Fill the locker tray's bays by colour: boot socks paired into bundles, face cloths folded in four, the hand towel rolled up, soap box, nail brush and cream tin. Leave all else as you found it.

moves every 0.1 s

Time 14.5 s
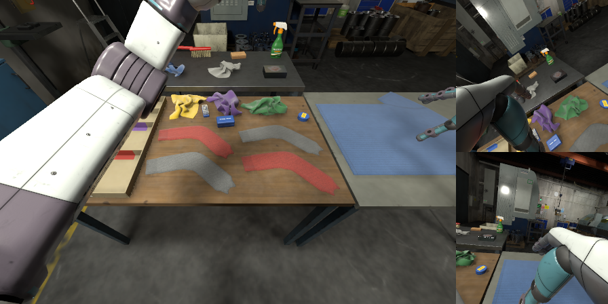C550 R655590360471581550536461585119t521486652i530630654m506630655e668513203 L520523406500600500499500400119t521513652i530370654m506370654e449547336 E500550

R464534528498505505500e510549525
R461533527496504504500e507546528
R457530527495502504500e504542531
R454529525494501504500
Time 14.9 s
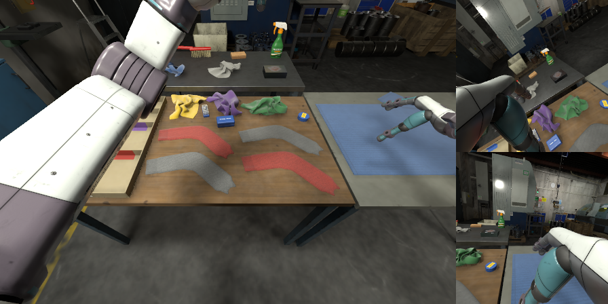C550 R638602371467582547542469585119t521486652i530630654m506630655e671531215 L520523406500600500499500400119t521514652i530370654m506370654e449547336 E500550

R450528523494500503500
R448522522494499502500e498533536
R447522518493498501500e495530537
R449518517492497499500e494525538
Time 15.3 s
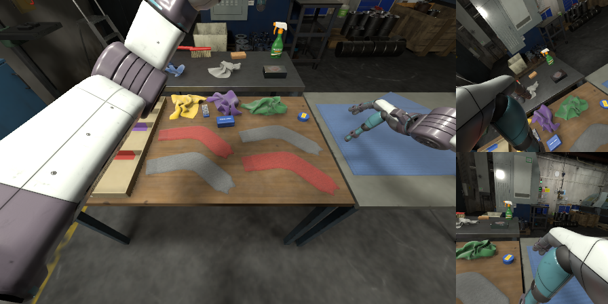C550 R618613379464585538541478588119t521486652i530630654m506630655e670546229 L520523406500600500499500400119t521514652i530370654m506370654e449547336 E500550

R454519513491497496500
R461514513490497493500
R469509512490498490500
R478508508490498488500
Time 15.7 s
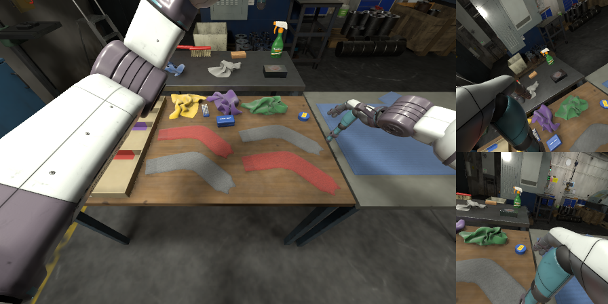C550 R603618383472593525537486592119t521486652i530630654m506630655e667553244 L520522406500600500499500400119t521513652i530370654m506370654e449546336 E500550

R483505506491498488500
R487502504491498489500
R489501503492497489500
R490500501492497490500
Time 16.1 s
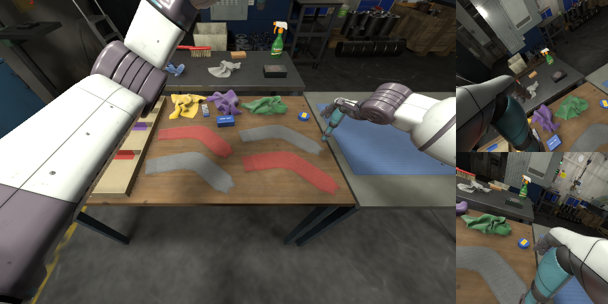C550 R599619384486598513531492595119t521486652i530630654m506630655e663557254 L520522406500600500499500400119t521513652i530370654m506370654e449547336 E500550

R491500500493498491500
R491499500493498492500
R493498499494498493500
R494498499495498494500
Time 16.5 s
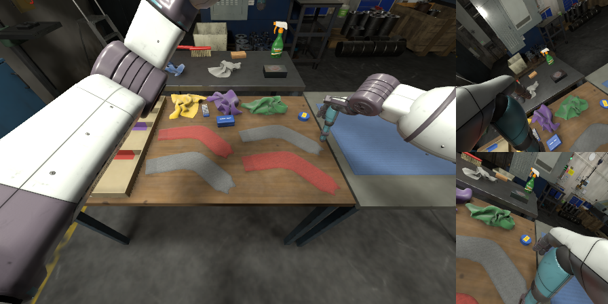C550 R596619383496600504528498596119t521486652i530630654m506630655e660559262 L520522406500600500499500400119t521513652i530370654m506370654e449547336 E500550

R496499499496498496500
R496499500497498497500
R498499500
hold
